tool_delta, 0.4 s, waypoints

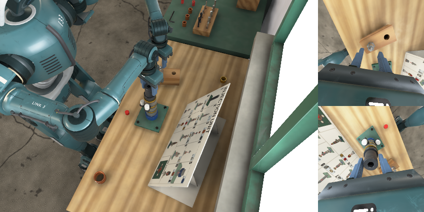R -56 807 561, 0 100 0, -75 0 66, 43. L -14 897 771, 0 100 0, 70 0 -71, 41. Base. Camera 1032, -2 86 51, 100 2 0

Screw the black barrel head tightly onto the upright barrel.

R500500500500500499460 B500500500
